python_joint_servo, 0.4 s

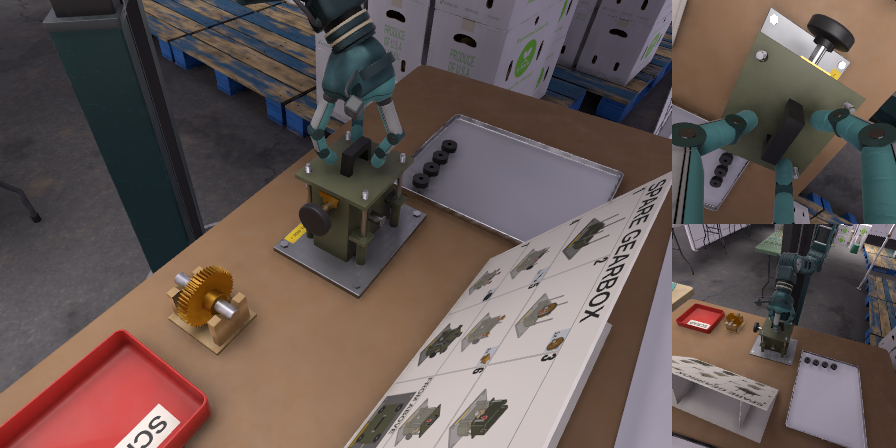R joints 67 6 103 14 -71 160, 258 -354 175, 0 0 -100, -69 73 0, 58, tips 0 -38 153, 32 19 152, -32 19 153. Torso joints 817. Base. Camera 120 -893 571, 14 69 -70, 98 -19 1
arm.servo_j([1.165, 0.105, 1.794, 0.237, -1.241, 2.786])
arm.gripper.move(0.058)
arm.move_thumb(0.000, -0.038, 0.153)
arm.move_index(0.032, 0.019, 0.152)
arm.move_middle(-0.032, 0.019, 0.153)
torso.move(0.817)
base.move(0.000, 0.000, 0.000)

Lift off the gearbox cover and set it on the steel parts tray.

arm.servo_j([1.166, 0.103, 1.794, 0.237, -1.238, 2.786])
arm.gripper.move(0.048)
arm.move_thumb(0.000, -0.033, 0.153)
arm.move_index(0.028, 0.017, 0.152)
arm.move_middle(-0.027, 0.016, 0.153)
